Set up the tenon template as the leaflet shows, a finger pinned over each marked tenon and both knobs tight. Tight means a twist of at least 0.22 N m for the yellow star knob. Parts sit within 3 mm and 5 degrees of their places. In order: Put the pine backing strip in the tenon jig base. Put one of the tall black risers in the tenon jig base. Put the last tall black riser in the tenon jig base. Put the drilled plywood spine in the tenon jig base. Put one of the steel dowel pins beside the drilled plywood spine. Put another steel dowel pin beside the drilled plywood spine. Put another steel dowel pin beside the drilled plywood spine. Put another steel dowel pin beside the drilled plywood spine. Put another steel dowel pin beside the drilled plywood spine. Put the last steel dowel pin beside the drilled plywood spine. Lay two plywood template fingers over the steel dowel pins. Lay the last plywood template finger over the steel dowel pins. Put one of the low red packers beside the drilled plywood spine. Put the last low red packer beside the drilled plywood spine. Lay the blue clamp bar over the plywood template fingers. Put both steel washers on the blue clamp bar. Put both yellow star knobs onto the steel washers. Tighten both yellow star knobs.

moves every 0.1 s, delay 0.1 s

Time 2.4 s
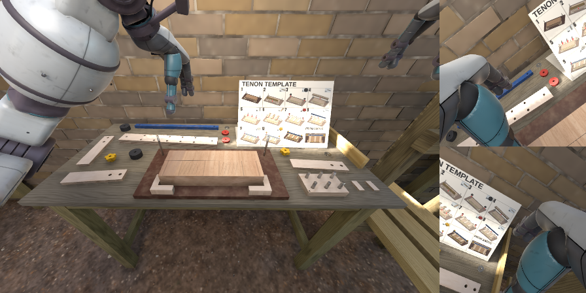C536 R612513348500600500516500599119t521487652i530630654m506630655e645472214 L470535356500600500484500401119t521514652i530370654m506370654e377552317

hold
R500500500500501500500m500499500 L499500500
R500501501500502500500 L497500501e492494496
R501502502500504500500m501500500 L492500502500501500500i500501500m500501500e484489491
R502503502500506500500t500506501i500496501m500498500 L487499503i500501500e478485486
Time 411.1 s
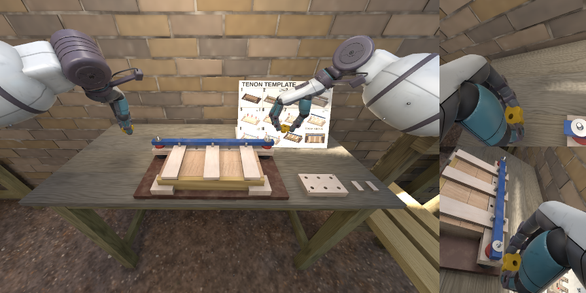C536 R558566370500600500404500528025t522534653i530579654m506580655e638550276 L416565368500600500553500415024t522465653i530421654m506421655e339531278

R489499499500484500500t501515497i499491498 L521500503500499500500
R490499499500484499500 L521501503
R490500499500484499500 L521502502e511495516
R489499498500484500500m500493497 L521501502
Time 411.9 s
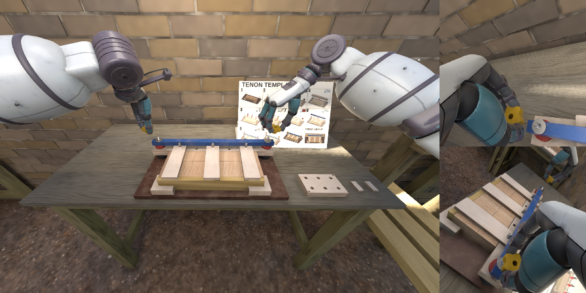C536 R549566369499600500401499483025t522534653i530579655m505579654e627551288 L433566370500600500555500416023t522465653i530421654m506421655e348530292

R491499499500490499500t500510498i500494498m501495499 L514501500
R493499499500492500500 L510500500
R494500499500494500500 L508499501
R497500499499496500500 L505499500
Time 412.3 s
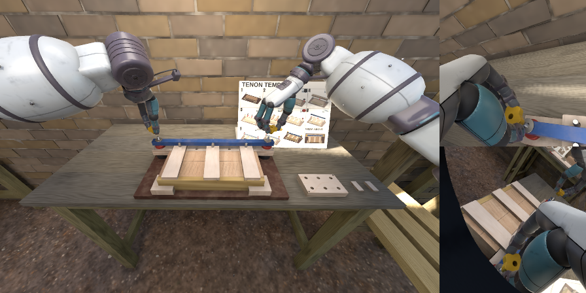C536 R546566368500600500404500472026t522533653i530579654m506579655e623551292 L438566370500600500555500416023t522465653i530421654m506421655e351530296

L503500500
R499500500500499500500
hold
hold
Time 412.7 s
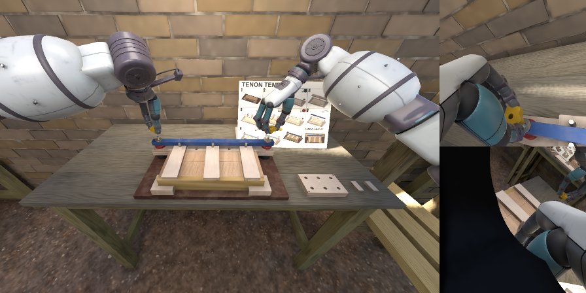C536 R545566368500600500405500469026t522533653i530579654m506579655e622551292 L439566370500600500555500416023t522465653i530421654m506421655e352530296

hold
R500500500500501500500
R500500500500505500500 L499500500
R500500500500509500500e509498493
R500499500500514500500 L499501500e500496499
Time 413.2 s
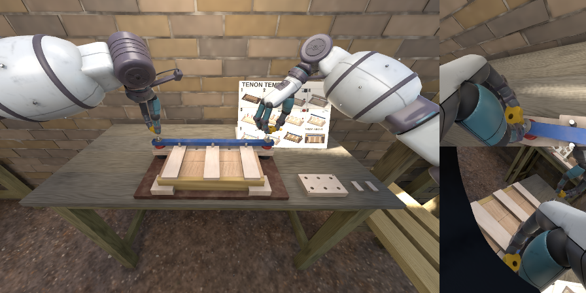C536 R545566368500600500403500476026t522533653i530579654m506579655e624550291 L439566370500600500555500416023t522465653i530421654m506421655e352530296

R500499499500517500500t501512497m500495498 L499502500e500497499
R500500499500519500500t501513497i499493498 L500502500
R500501499501520500500t501515496i499492497m500494497 L500504500
R500500500501520501500t501516496i499491497 L500504501
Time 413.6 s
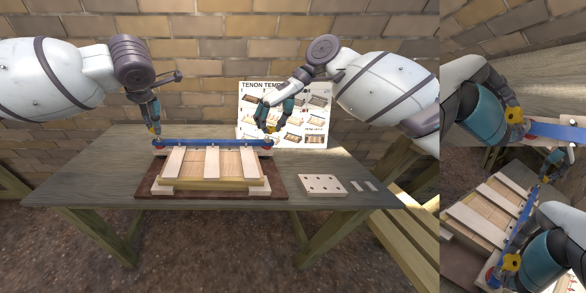C536 R545566368501600500400501502025t522533653i530579654m505579654e630550286 L438567371500600500555500416023t522465653i530421654m506421655e351530296

R500500500500520501500 L500503500
R500500500500520501500m501494498 L500503500
R500500500501520500500 L500502500
R500499500501520500500 L500502500
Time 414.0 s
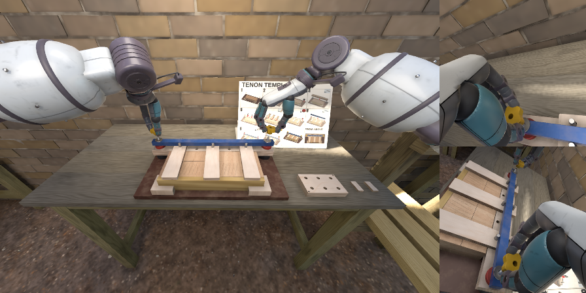C536 R545566368500600500405501530025t522534653i530579654m505579654e635550281 L438569371500600500555500416023t522465653i530421654m506421655e351530296

R500499500501520500500e512494488 L500502499
R500500500500520501500e511493489 L500503499
R500500499500519501500 L500502500
R500500499501518500500 L500502500
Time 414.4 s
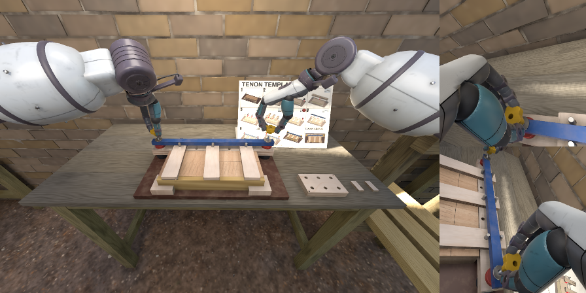C536 R545566368500600499417500556025t522534653i530579654m506579654e639548276 L438569370500600500555500416023t522465653i530421654m506421655e351530295

R499500500501517500500 L500502500
R499500500500514500500
R500500500500510500500 L500501500
R500500500501507500500 L500502500
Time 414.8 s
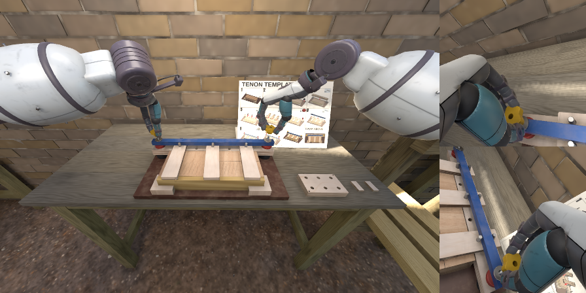C536 R545566368500600500430500572025t522534653i530579654m506579654e640546275 L438570370500600500555500416023t522465653i530421654m506421655e351531295

R500500500501504500500t500512497i500493498m501495498
Rt500510498i500494499 L500501500
L500501500
L500502500
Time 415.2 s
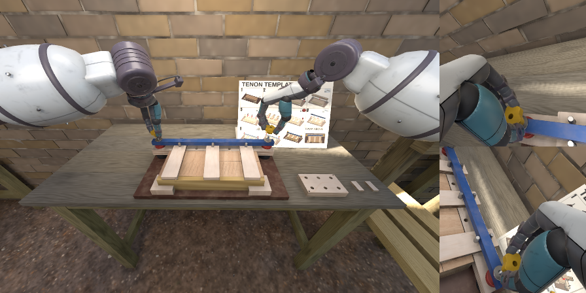C536 R545566368500600500433500574026t522533653i530579654m506579654e641546274 L438570370500600500555500416023t522465653i530421654m506421655e351531295

hold
L500502501
L500502501
L500502500
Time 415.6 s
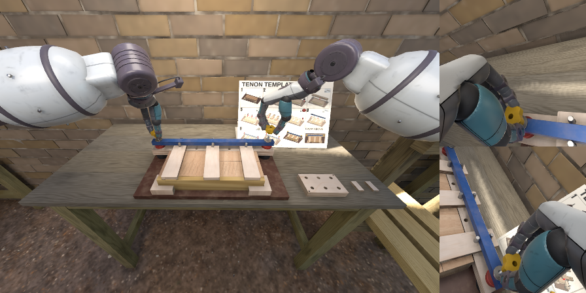C536 R545566368500600500433500574026t522533653i530579654m506579654e641546274 L438571371500600500555500416023t522465653i530421654m506421655e351531295

L500502500
hold
hold
hold
hold
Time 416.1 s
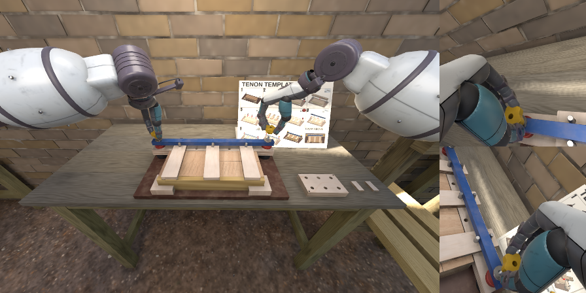C536 R545566368500600500433500574026t522533653i530579654m506579654e641546274 L438572370500600500555500416023t522465653i530421654m506421655e351531295

hold
R499501500
R500503500
R500505500
R500505501
R499505501
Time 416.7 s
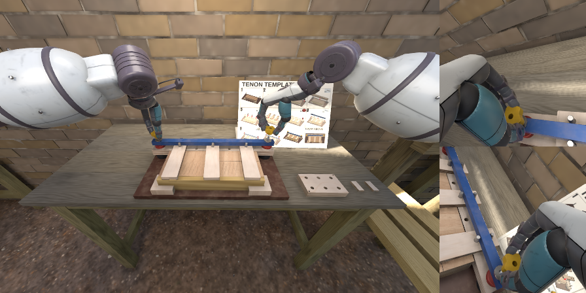C536 R545567368500600500433500574026t522533653i530579654m506579654e641547274 L438571370500600500555500416023t522465653i530421654m506421655e351531295

R499505500
R500506499
R501505499
R500504500
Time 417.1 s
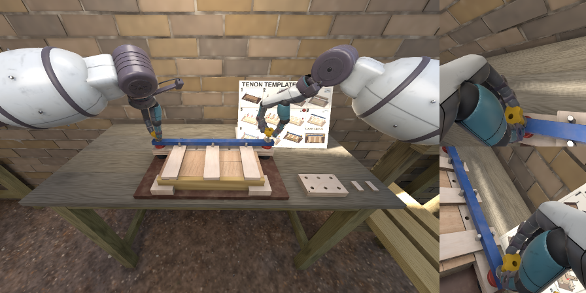C536 R545569368500600500433500574026t522533653i530579654m506579654e641548274 L438571370500600500555500416023t522465653i530421654m506421655e351531295

R500503500
hold
R500502500
hold
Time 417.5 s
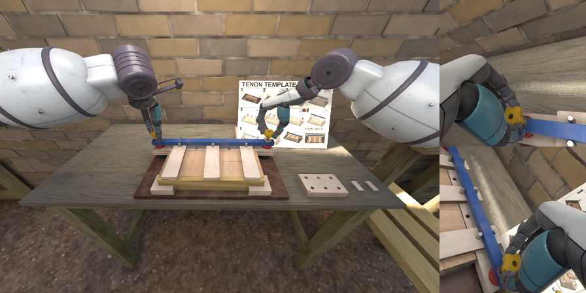C536 R545570368500600500433500574026t522533653i530579654m506579654e641549274 L438571370500600500555500416023t522465653i530421654m506421655e351531295

R500502500
R500502500
R500502500
R500502500
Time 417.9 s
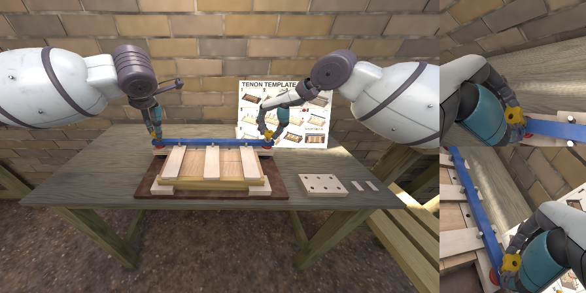C536 R545571368500600500433500574026t522533653i530579654m506579654e641549274 L438571370500600500555500416023t522465653i530421654m506421655e351531295

R500502500t501511497m500496498 L500501500
L500502499
R500501500
R500502500 L500501500
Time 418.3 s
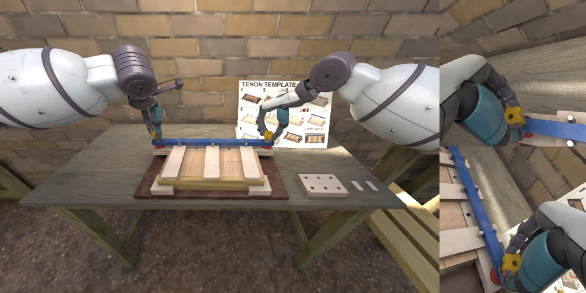C536 R545572368500600500433500574025t522533653i530579655m506580654e641550273 L438572370500600500555500416023t522465653i530421654m506421655e351532295

L500501500
R500502500e501497500 L500502500
Rm501496499 L500502500e500499500
R500502500 L500502500e501497500
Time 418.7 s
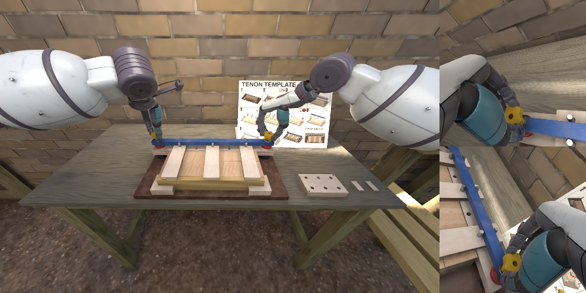C536 R545572368500600501433500574026t522533653i530579654m506579654e641548273 L438572370500600500555500416023t522465653i530421654m506421654e351531295

R500500500t501513497i499493498m501495499 L500500500e500501500
hold
hold
hold
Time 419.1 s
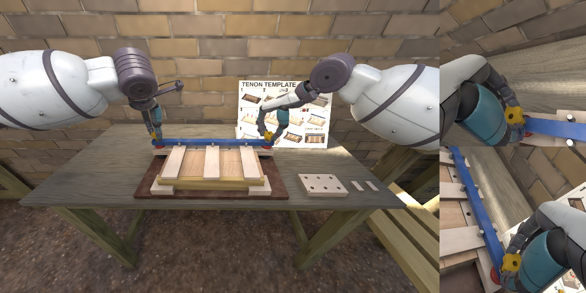C536 R545572368500600501433500574025t522533653i530579654m506579654e641548273 L438572370500600500555500416023t522465653i530421654m506421654e351532295

hold
hold
R499500500499503500500m500495498 L500500500500502500500t501481495i499512497m500507497
R499501500499512500500t501514497i500492498 L500501499500510500500
R499501500500521500500t502515496i500492497m500494498 L499501499500519500500
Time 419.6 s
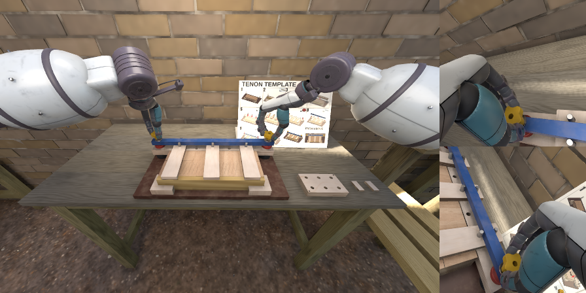C536 R545572368500600500436500577025t522533653i530579654m506579654e641548273 L438572370500600500553500415023t522465653i530421654m506422654e350532294

R499501500500530500500t502518496i500490497 L499501499500528499500t502481494i500512496
R499501500500536499500t503520495i499489497m501493498 L499501499500533499500i500513496
R499501501500538499500t503520495 L499501499500535499500
R498501501500539499500i499488496m501492497 L499501499500535499500
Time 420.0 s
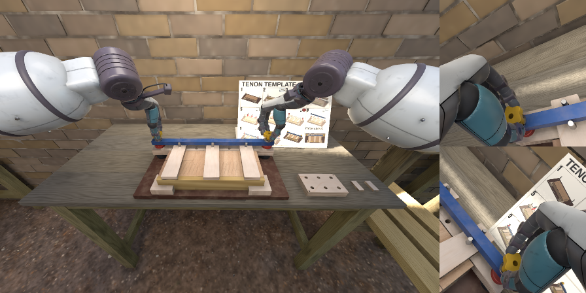C536 R545572369500600500474500597025t521534653i530579654m506579655e640546275 L438572370499600500515500401023t523465653i530421654m505422654e342534284

R499501501500539499500 L499501500500536499500
R499501501500539499500 L499502500500536499500
R499501501500538499500 L499501500499535499500
R499501501500538499500 L498501500499535499500
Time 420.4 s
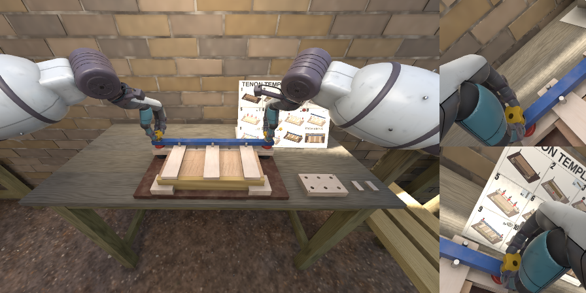C536 R545572369499600500529500596024t521534653i530579654m506579654e632546284 L438572370499600500465500406023t523465653i530421654m505422654e338537277

R499501501500539499500 L498502500500536499500t500481495
R498502501499539499500 L499501500500536499500
R498502500499538499500 L499502500499535499500
R498501501499538498500 L499502501499535499500
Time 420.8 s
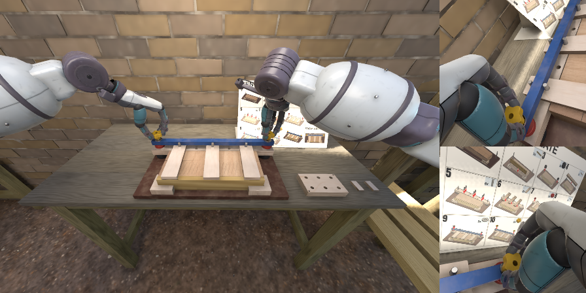C536 R545573369498600500575501567024t521535653i530579654m506580654e620542295 L438572370499600501424500435023t522465653i530421654m505422654e338538277

R499501500499534498500 L498501500499531500500
R499500501499528499500 L498501501499525500500
R500500501499518500500 L499502501499516500500
hold
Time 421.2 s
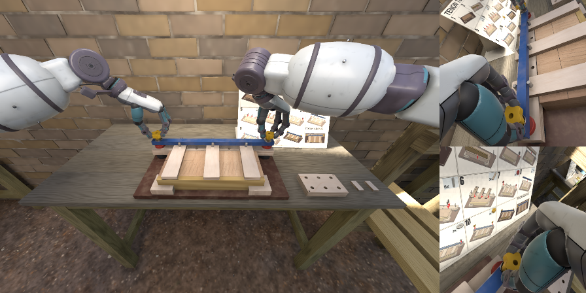C536 R545572369500600500596500528024t521535653i530580654m506580654e613519298 L438572370500600500405500470023t522464653i530421654m505422654e341540282

R499500500 L499501500500502500500
hold
hold
Rt503516496m501492498e499492500 Lt500483495i499512496m501506498
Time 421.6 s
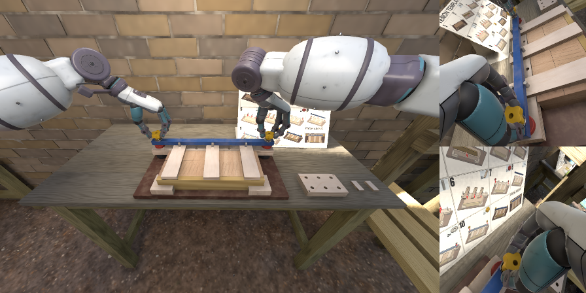C536 R545572369500600500597500525024t522535653i530580654m506580654e612518298 L438572370500600500404501473023t522464653i530421654m505421654e341540282

Rt501507499i500494499m500497499 Lt500492498i499505498m500503499
Rt499500500i500501500m500501500 Lt500501500i500499500m499500500
Rt500499500 L500502501m500499500
Ri500501500m500501500 Lt500501500
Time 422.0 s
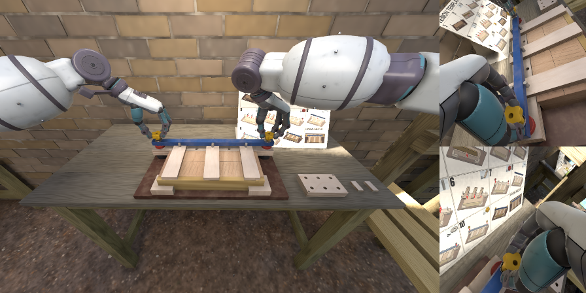C536 R545573369500600500597500525028t522534653i530582654m505582655e612516298 L438573370500600500404500473026t523466653i531419655m505420654e341540282

Rt500499500 Lt500501500i500499500m501499500
Rt500498500i500501500m500501500 Lt500502500i500498500m500498500
Rt500494500i499506500m500507500 Lt500506500i500494500m500493500
Rt500491500i499511499m501511499 Lt499509500i499490500m500488500
Rt500490500i499514499m501513499 Lt499511500i499486499m501486500
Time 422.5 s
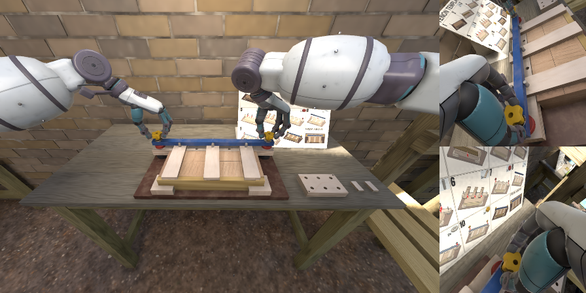C536 R545573369500600500597500525039t521528653i530587654m505588655e612516298 L438573370500600500404500473038t522472653i530413655m505413654e341541282

Ri500508500m501508500 L500499500t499507500i499492500m500492500
R500500500i500502500m500503500 Li500497500
Rm500499500
R500500500500493500500i500499500e504491495 L500500500500492500500
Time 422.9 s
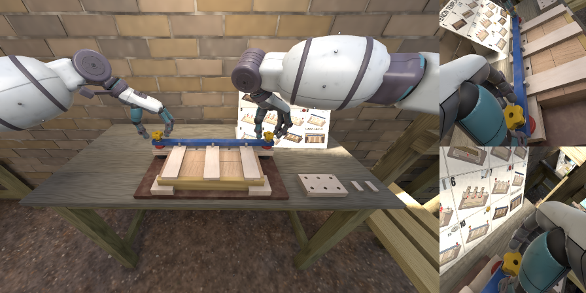C536 R545573369500600500597500525053t521522653i530595654m506595654e612516298 L438573370500600500404500473053t521478653i530405654m505405654e341540282

R500499500500482500500e511487489 L500500500500481500500
R500498499500471500500e521491482 L500499499500471500500e491495485
R500498499500463500500e529499478 L501498498500464500500
R501499499501460501500e533502474 L502498499501460500500
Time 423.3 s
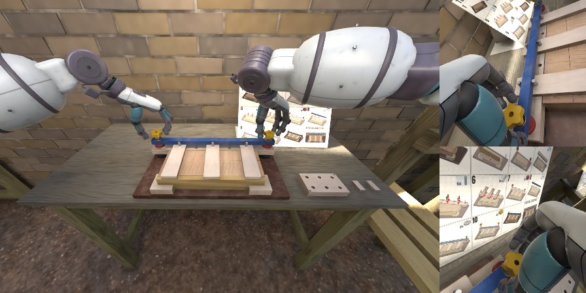C536 R545571369501600499581500559053t521521653i530595654m506594654e619512292 L438572370500600499420499440053t521479653i530405654m505405654e338538277

R501500499501459501500e535504471 L502500500501459500500
R500501499500458501500e535508470 L501501500501459500500
R500501500500457501500e535512469 L501501500500458500500
R501500500500456502500e533514469 L501500501500456501500e510500519
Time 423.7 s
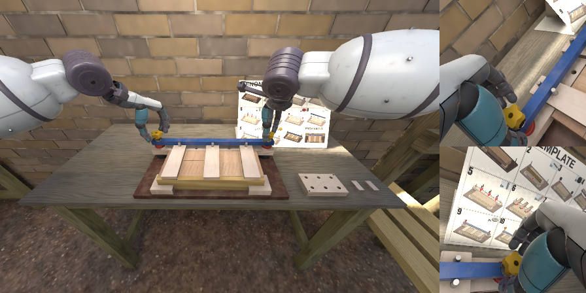C536 R544573369502600499534500594053t521521653i530595654m506594654e632515281 L438573370501600499467500405053t521479653i530405654m505405654e338536277

R502500499501456502500e530515470 L501500501501456501500e517501527
R502501499500456502500e525517474 L501501500501456502500e520500532
R502498500500458502500e519514479 L501499501500457501500e524496535
R502501500500460502500e514516486 L501501500499459502500e528497538
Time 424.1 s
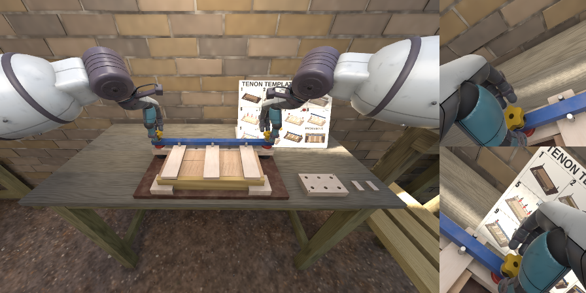C536 R544572368502600499473501596053t521521653i530595654m506594654e641519271 L438572370502600500529500404053t521479653i530405654m505405654e345535288

R501499501500462502500e509515492 L501500501500462502500e529497536
R501500501500466502500e504515498 L501500501500466502500e527498532
R501501500500471502500e501514502 L500501501499471502500e524494526
R501500500500474501500 L500500501499474502500e521482521
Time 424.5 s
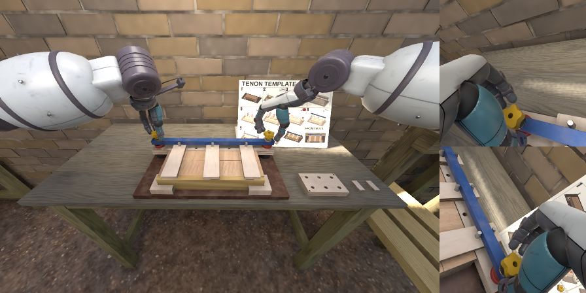C536 R545572368501600500431500572053t521521653i530595654m506594654e643525270 L438572370501600501571500429053t521479653i530405654m505405654e355534300

R501500500500475501500 L501500501499475501500e520467517
R501501500499474501500e497510506 L501500500499474501500e521454514
R501501500499475500500e491511513 L500499500499474501500e521452511
R500500500499483500500 L499498500499482501500e515468507
